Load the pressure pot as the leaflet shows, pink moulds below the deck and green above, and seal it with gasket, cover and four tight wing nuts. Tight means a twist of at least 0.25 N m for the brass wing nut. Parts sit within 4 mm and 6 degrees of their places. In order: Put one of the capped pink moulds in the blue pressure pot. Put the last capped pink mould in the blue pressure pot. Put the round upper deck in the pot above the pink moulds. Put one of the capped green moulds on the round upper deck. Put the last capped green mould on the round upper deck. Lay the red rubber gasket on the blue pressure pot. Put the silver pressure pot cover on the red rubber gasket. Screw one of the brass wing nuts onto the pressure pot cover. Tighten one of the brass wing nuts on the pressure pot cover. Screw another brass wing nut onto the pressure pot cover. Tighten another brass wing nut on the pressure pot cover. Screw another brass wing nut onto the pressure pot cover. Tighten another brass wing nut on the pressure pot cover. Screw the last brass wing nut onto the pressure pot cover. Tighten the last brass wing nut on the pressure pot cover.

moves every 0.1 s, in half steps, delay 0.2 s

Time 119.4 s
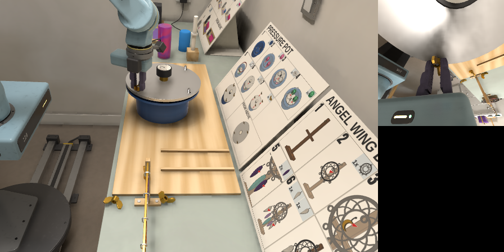C537 R476607431500600500595500468014e412506430

R498500500500538500500
R498500500500538500500e498500502
R498500500500536500500
R498500500500536500500
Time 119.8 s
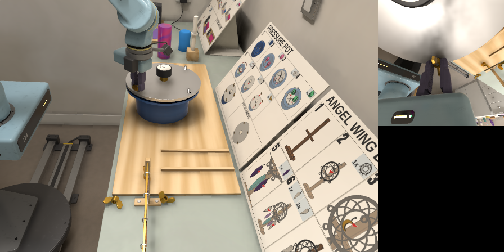C537 R476607430500600500580500440014e412506432

R498500500500538500500
R496500500500538500500
R496500500500536500500
R496500500500538500500
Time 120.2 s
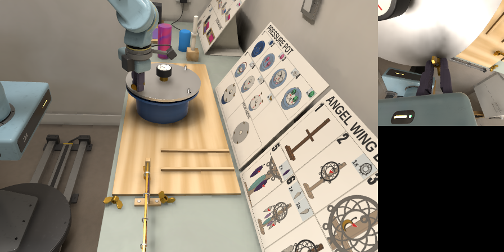C537 R475608430500600500560500420014e412506434

R498500500500538500500
R498500500500538500500
R498500502500536500500
R498500502500536500500
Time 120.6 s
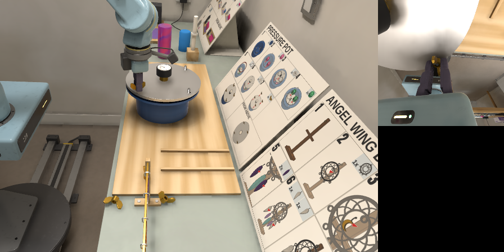C537 R475608430500600500538500408014e411506436

R498500502500538500500
R498500502500538500500
R498500502500530500500
R498500502500520500500
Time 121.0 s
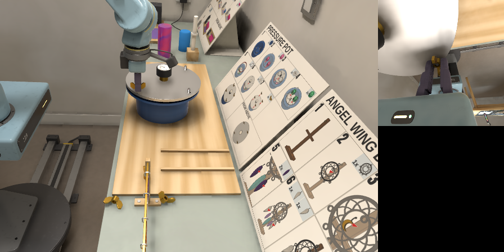C537 R475608430500600500507500400014e411506438

R500500502500510500500
hold
hold
R500500502500500500516
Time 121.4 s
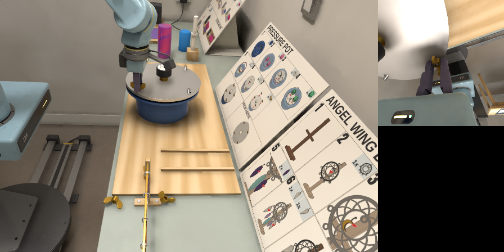C537 R474608430500600500491500400014e411506440

hold
hold
hold
hold
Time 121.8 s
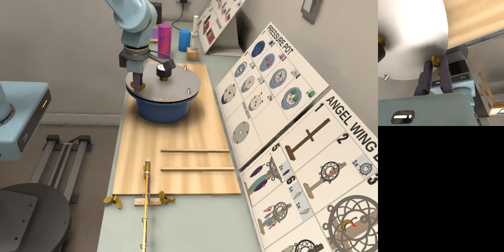C537 R474608430500600500490500401017e411506440

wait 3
R500498500
R500492498
R500482498
R500474496
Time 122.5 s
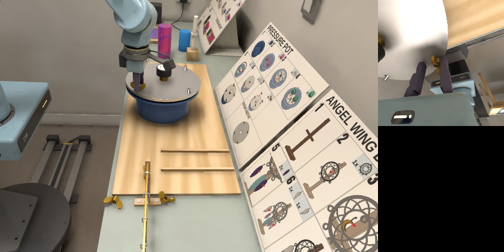C537 R474607429500600500490500401030e411506440

R500474498
R500480498500492500500
R500490500500456500500
R500498500500418500500
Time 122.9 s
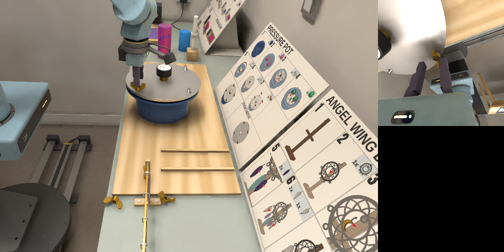C537 R474602429500600500491500400030e408504439

R500500500500400500500
R500500500500396500500
R500500500500396500500e499498470
R500502500500398500500
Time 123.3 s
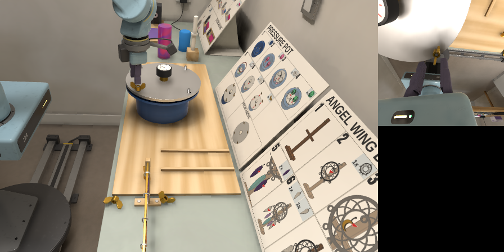C537 R474601429500600500550500413030e407504435

R500500500500396500500
R500500500500396500500
R500500500500398500500
R500500500500398500500
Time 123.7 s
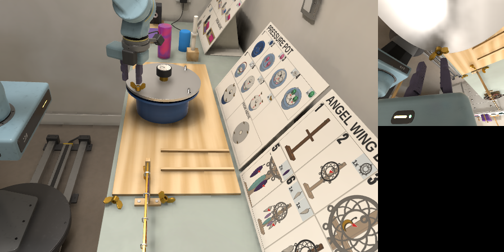C537 R474602429501600500594499465030e407503430

R500500500500396500500
R500500500500396500500
R500500500500396500500
R500500500500396500500
